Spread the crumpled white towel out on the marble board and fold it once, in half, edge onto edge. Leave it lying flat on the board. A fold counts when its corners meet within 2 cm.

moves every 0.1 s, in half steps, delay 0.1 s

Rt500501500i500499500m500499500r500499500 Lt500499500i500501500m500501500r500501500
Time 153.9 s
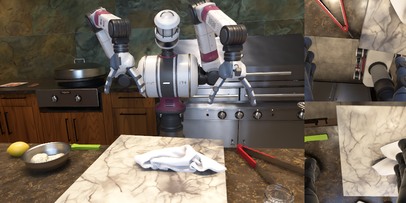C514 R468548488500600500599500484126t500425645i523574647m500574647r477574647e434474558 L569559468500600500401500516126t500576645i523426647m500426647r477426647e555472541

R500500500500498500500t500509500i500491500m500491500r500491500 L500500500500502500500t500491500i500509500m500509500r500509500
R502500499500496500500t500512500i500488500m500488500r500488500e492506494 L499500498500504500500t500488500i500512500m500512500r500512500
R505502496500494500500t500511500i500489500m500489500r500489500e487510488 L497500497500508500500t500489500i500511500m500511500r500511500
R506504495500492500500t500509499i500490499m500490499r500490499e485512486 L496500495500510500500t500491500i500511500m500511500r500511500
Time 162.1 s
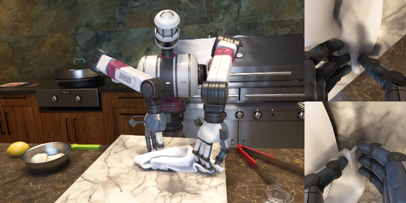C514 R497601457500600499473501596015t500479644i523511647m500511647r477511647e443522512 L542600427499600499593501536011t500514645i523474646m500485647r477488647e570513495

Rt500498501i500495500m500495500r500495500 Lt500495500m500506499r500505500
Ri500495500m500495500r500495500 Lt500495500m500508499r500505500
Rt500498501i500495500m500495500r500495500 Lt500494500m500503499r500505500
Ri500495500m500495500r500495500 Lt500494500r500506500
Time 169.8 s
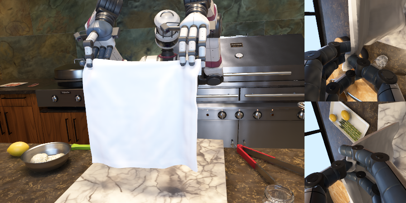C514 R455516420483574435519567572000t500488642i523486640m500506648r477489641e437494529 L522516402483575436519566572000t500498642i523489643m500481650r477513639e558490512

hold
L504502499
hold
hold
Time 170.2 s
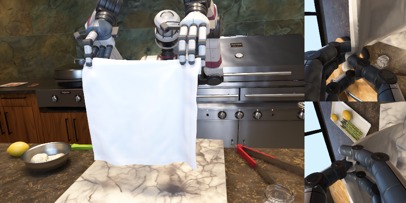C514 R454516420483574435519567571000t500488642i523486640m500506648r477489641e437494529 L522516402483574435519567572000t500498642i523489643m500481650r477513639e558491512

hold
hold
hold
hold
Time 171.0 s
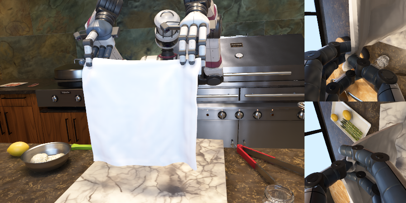C514 R455516420483574435519567571000t500488642i523486640m500506648r477489641e437494529 L522516401483574435519567572000t500498642i523489643m500481650r477513639e558491512

hold
hold
hold
hold
hold
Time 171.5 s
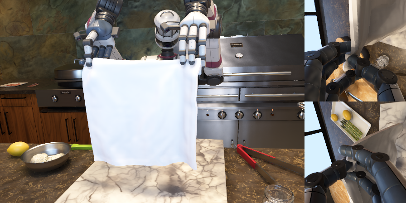C514 R455516420483574435519567571000t500488642i523486640m500506648r477489641e437494529 L522516401483574435519567572000t500498642i523489643m500481650r477513639e558491512

hold
hold
hold
hold
hold
hold
hold
Rt500522488
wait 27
R496504495 L502504496500500500500
R495506491 L501506492497500500500
R495510486497500500500 L498512486
R495514483 L497514484497500500500
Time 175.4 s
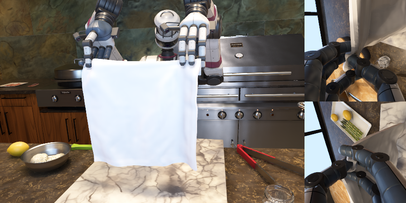C514 R454517418483574435519568571000t500489643i523486640m500506648r477489641e437495528 L522516400483574434518568571000t500498642i523489643m500481650r477513639e558491512

R494516481496502501500 L495516483497500500500
R494518481496502501500 L497518481496500501500
R495520486496500501500 L497522484496500501500
R498524491496500501500 L501524492496500501500
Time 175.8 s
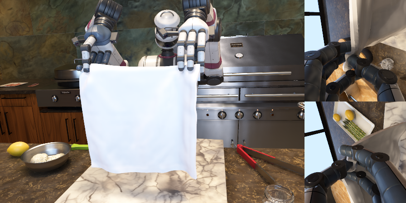C514 R454520415482572432519570569000t500489643i523486640m500506648r477489641e438497526 L521520397483572433518570569000t500498642i523489643m500481650r477513639e557494510

R500528503 L503526503
R503530516 L506530513
R505532530502500499500 L508534527503500500500
R507538539504500499500 L510536536506500498500
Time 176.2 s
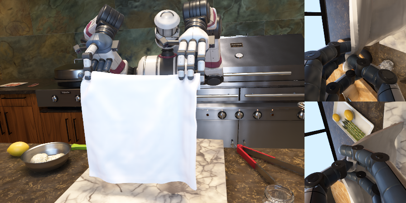C514 R454525416482570431518571568000t500489643i523486640m500506648r477489641e435497528 L521526398482570431518571568000t500498642i523489643m500481650r477513639e558491512

R509538543509500498500 L511536543507502496500
R511540543510500496500 L513538545509502498500
R512540540510500496500e485488519 L513538542510500499500
R509538540509500498500e488488516 L510540539510500496500
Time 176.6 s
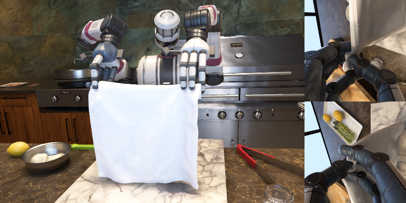C514 R456534425483574435519567571000t500489643i523486640m500506648r477489641e429495532 L523534407483574435519567572000t500498642i523489643m500481650r477513639e560484518

R509538540509500498500e485494513 L510538539510500496500e512484516
R507540539509500498500 L510538539509500498500
R509538537509502498500 L512536538507500499500
R510538539509502498500 L512536538509500498500
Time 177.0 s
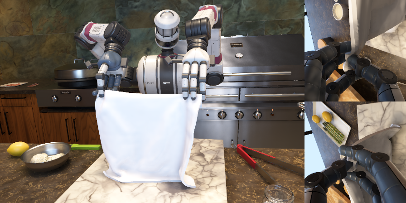C514 R458542433484577439520563575000t500489643i523486640m500506648r477489641e426493535 L525542415484578439520563575000t500498642i523489643m500481650r477513639e562480523

R509536540509500498500 L512534538509500498500
R507536539509500498500 L510534539507500499500
R509536540507500499500 L510534539507500499500
R510536542506500498500 L510534539506500498500
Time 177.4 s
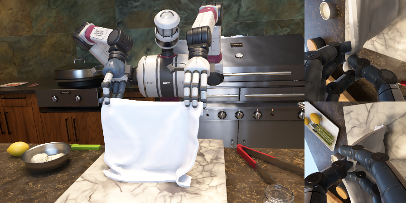C514 R461549441485581443521559578000t500489642i523486640m500506648r477489641e423492537 L528549423485581443521559578000t500498642i523489643m500481650r477513639e563478527

R509536540506500498500 L510534539506500498500
R509536540509500498500 L509534540507500499500
R510536542509500498500 L510534539507500499500
R512536540507500499500 L512536538509500498500
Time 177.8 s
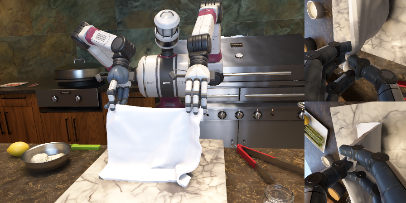C514 R463557449486583446522555580000t500489642i523486640m500506648r477489641e421492539 L530557432486583447521555581000t500498642i523489643m500481650r477513639e564475530

R509536540507500499500 L510534539507500496500
R507536539509500498500 L510534539506500498500
R507536539509502498500 L510536539507500499500
R509538537509502498500 L512536538509500498500
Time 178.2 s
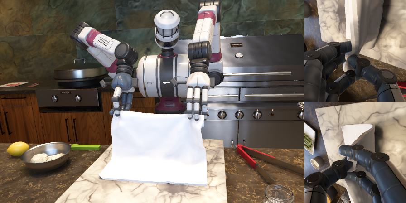C514 R465564458487586451522551583000t500489642i523486640m500507648r477489641e419492541 L532564440487586451522551583000t500498642i523489643m500481650r477513639e564474533

R510536536509500498500 L512536538510500496500
R509536537509500498500 L512534538510500496500
R510536539510500496500 L509534537511500498500
R510536539511500498500 L510534536511500498500
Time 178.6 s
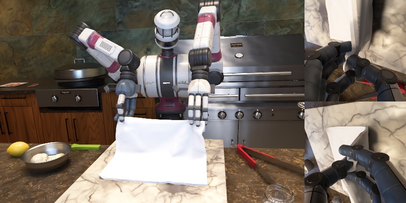C514 R467572466489589456523546586000t500489642i523486640m500507648r477489641e418492541 L534572448489589456523545586000t500498642i523489643m500481650r477513639e564473534

R510536539513500497500 L512536538511500498500
R509534540513500497500m500477489 L510534539513500497500
R509532540513500497500 L509532540513500497500
R509532540514500495500 L512530540514500495500
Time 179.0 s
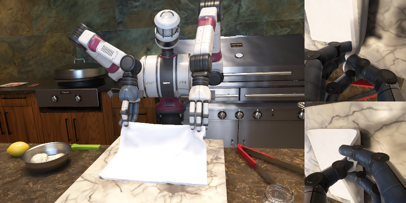C514 R470580475491593464524538590000t500489642i523486640m500507648r477489641e417494540 L537579457491593464524537590000t500498642i523489643m500481650r477513639e564473534

R510528539514500495500 L512528538516500497500
R509524537516500497500 L510524536516500497500
R510522536516502497500 L510522536516500497500
R509520535516500497500 L510520536514500495500
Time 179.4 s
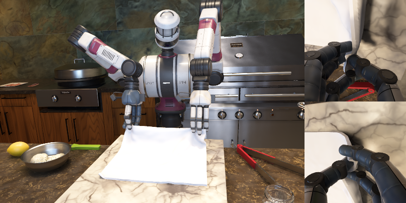C514 R472585483493596474525527593000t500490642i523486640m500507649r477489641e417495539 L539585465493596474525527593000t500498642i523489643m500481650r477513639e565474533

R506518532513500497500 L509518532514500495500
R507514529513500497500 L507514529513500497500
R505512524510500496500 L507512526511500498500
R506510522509500498500 L507510523509500498500
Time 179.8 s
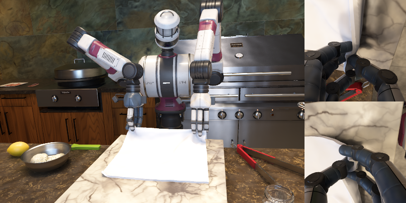C514 R474589490496599483525517595000t500490642i523486640m500507649r477489641e416497538 L541589472496599483525517595000t500498642i523489643m500481650r477513639e565474532

R506508519509500498500 L506508519509500498500
R503508516 L505506514
R502506511504500499500 L504506510504500499500
R501504507 L502504509504500499500
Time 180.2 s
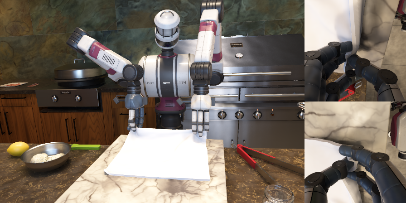C514 R475591494497599488525512596000t500490642i523486640m500507649r477489641e415498537 L542591476497599488525512596000t500498642i523489643m500481650r477513639e565474532

hold
R498500501502502499500
hold
R500500500
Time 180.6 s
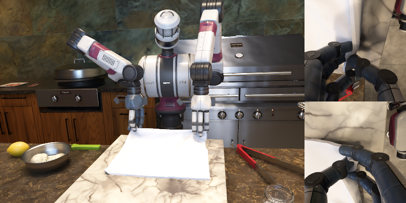C514 R475591495498599489526511596000t500490642i523486640m500507649r477490641e415499537 L542591477498599490525510596000t500498642i523489643m500481650r477513639e565474532

hold
R500504503503500500500 L501504502502500499500
R500508506506500500500 L501508502504500499500
R501512507509500498500 L501512502509500498500
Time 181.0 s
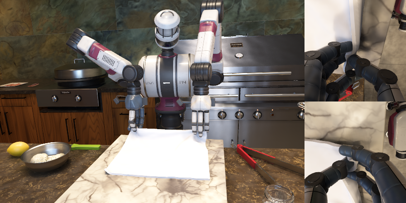C514 R475592495498600491526509596000t500490642i523486640m500507649r477490641e415499537 L542592477498600491525509596000t500498642i523489643m500481650r477513639e565474531

R502516509510500496500 L501516502511500498500
R501518504509500498500 L501518502510500496500
R500520500507500499500 L501518502509500498500
R499520498504500499500 L499518498
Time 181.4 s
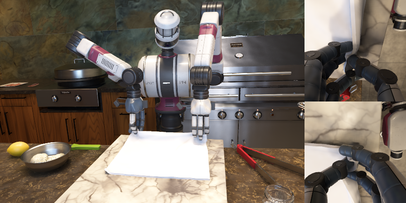C514 R476595496500600497526503597000t500490642i523486640m500507649r477490641e415501535 L542595478500600498525502597000t500498642i523489643m500481650r477513639e565477527

R499518498503500500500 L499520496503500500500
R497514497 L499516496
R499512496502500499500 L500510494t500480486
hold
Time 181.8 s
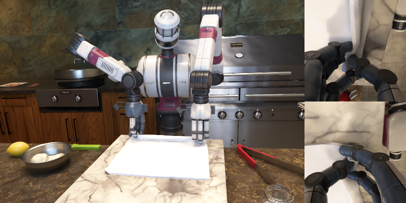C514 R475599496500600499526501597000t500490642i523486640m500507649r477490641e415504533 L542599477500600500525500597000t500497641i523489643m500481650r477513639e564479524

L499502498
L500502500
hold
Rm500477489 Lm500529488r500499500
Rt500511493i500510503m500487493r500506501 Lt500492493i500498500m500521491r500490503
Rt500493500i500528507m500507497r500524505 Lt500515502i500489503m500503496r500471507
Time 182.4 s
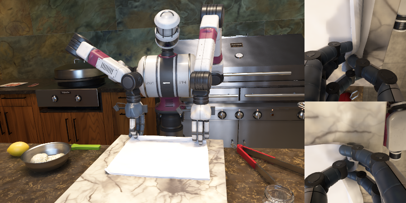C514 R475599496500600500526500597000t500490642i523486640m500507649r477490641e415504532 L542599476500600500525500597000t500497641i523489643m500481650r477513639e564480523

Rt500480503i500540507m500517498r500536505 Lt500532504i500482503m500491496r500460507
Rt500476504i500534505m500516498r500533504 Lt500533504i500483503m500488497
Rt500479503i500523501m500520499 Lt500532502i500489501m500486498r500478501
Rt500490501i500512500m500511500r500512500 Lt500515500m500490498r500486500
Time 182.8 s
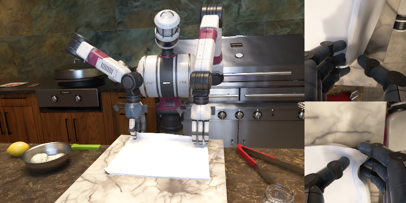C514 R475599496500600500526500597024t500478644i523519647m500519647r477519646e415504532 L542599477500600500525500597025t500518644i523475646m500476647r477480646e564480523

Lt500506500m500494499r500490500
Ri500502500r500503500 Lt500499500r500493500
hold
R500498500 Lt500499500m500501500
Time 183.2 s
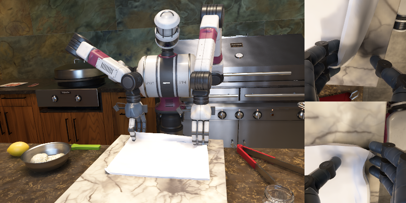C514 R475599496500600500526500597045t500468645i523530647m500530647r477530646e415504532 L542599477500600500525500597050t500533645i523470647m500466646r477467646e564480523

L500498500r500499500
Lm500503501r500500501
Lm500504501r500501500
R500498500 Lm500504501r500502500
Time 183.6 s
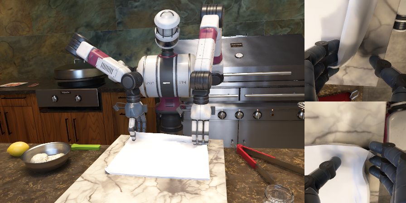C514 R475599496500600500526500597045t500468645i523530647m500530647r477530646e415504533 L542599477500600500525500597048t500532645i523470647m500466646r477466646e564480523

R500494500 L501494502m500504500r500502500
R498488501 L503488503m500503500r500502500
R498482504 L501482504r500502500
R500476506 L502476506m500502500r500502500
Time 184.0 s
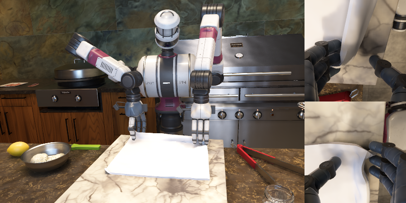C514 R475598496500600500526500597045t500468645i523530647m500530647r477530646e415504533 L542598477500600500525500597045t500532645i523470647m500470647r477468646e564479524

R500474506 L504472505
R500472506 L504472505
R498472504 L502472506r500501500
R498474504 L502474506
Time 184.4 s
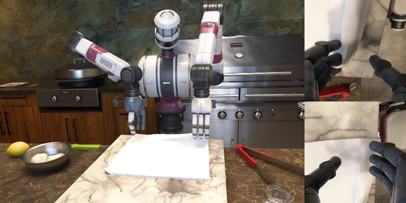C514 R475592497500600499526500597045t500468645i523530647m500530647r477530646e414501536 L543592478500600500525500597043t500532645i523470647m500471647r477470646e566476528

R500480503 L503480503m500499500
R501486502 L501486502
R501492502 L500492500r500499500
hold
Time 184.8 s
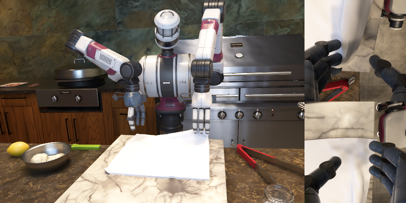C514 R475588498500600500526500597045t500468645i523530647m500530647r477530646e413500538 L543588479500600500525500597043t500532645i523470647m500471647r477470646e567474531

R500500500
Lm500499500
Lr500509500
Lr500512499
Lr500517495
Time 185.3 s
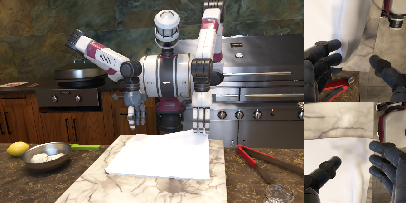C514 R475587498500600500526500597045t500468645i523530647m500530647r477530646e413500538 L543587479500600500525500597044t500532645i523470647m500470647r477473647e567474531

Lr500516495
Lr500516494
Lr500513495
Lr500512495
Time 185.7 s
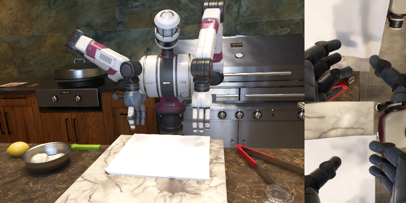C514 R475587498500600500526500597045t500468645i523530647m500530647r477530646e413500538 L543587479500600500525500597044t500532645i523470647m500470647r477492641e567474531

Lr500511496
Lr500508497
hold
hold
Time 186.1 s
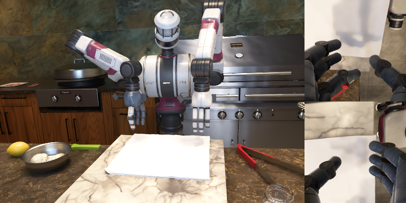C514 R475587498500600500526500597045t500468645i523530647m500530647r477530646e413500538 L543587479500600500525500597044t500532645i523470647m500470647r477504636e567474531

R501504502500502500500t500502500i500499500m500499500r500499500 L501504504t500497500i500503500m500503500r500474510
R504510505t500508498i500496499m500496499r500497499 L501510507502502499500
R507518505500502500500t500503499i500499500m500498500r500499500 L501516510502504499500i500503500r500475508
R508524506501504502500t500509498i500495499m500495499r500496499 L502522511500504500500r500485503
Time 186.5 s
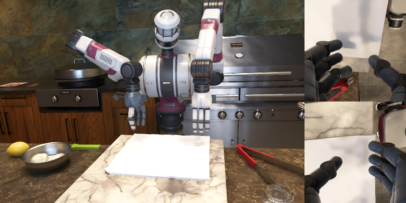C514 R476589498500600499527500596040t500471644i523528646m500528646r477529646e413500538 L543589480501600500526500596040t500530645i523472647m500472647r477484645e567474531

R507526508501506502500t500501500i500499500m500499500r500500501 L502526511500504500500
R505526506500504500500t500498501r500499501 L502526509
R503526503i500501501 L500526506500502500500
R504526502 L500528503
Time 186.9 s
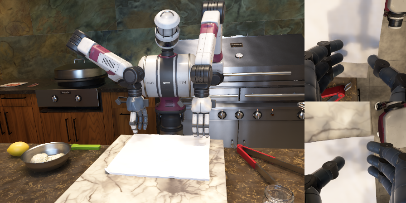C514 R477594499500600500530500596036t500473644i523526646m500526646r477528647e415501535 L544594482501600500529499596039t500529645i523473647m500473646r477474647e566475529

R503526500 L500528503r500499500
R501526502 L500526503
R501520502 L498520501
R500514500 L499512498
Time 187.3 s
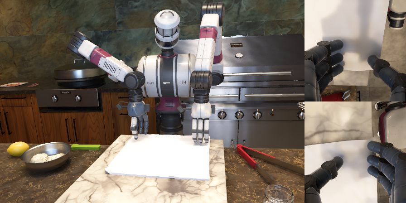C514 R477600500500600500530500596038t500471645i523527647m500527646r477527647e417503533 L544600482501600500529499596039t500529645i523473647m500473646r477473647e565478526

R500508500 L500506500
hold
Rm500501501 L500504500
hold
Rt500504500i500496500m500497501r500496500 Lt500496500i500504500m500504500r500504500
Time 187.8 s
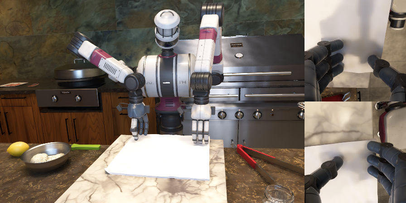C514 R477601500500600500530500596038t500471645i523527647m500527646r477527647e417503532 L544601482501600500529500596038t500529645i523473646m500473646r477474646e564478525

R499504498502502499500t500505500i500495500m500495500r500495500 L500504500497500500500t500495500
R499504498503502500500i500495500m500495500r500495500 L500504500494500502500i500505500m500505500r500505500
R499504498503500500500t500505500i500495500m500495500r500495500 Lt500495500i500504500m500504500r500504500
Rt500505500i500495500m500495500r500495500 Lt500495500i500504500m500504500r500504500
Rt500505500i500495500m500495500r500495500 L499504498t500499500i500504500m500504500r500504500
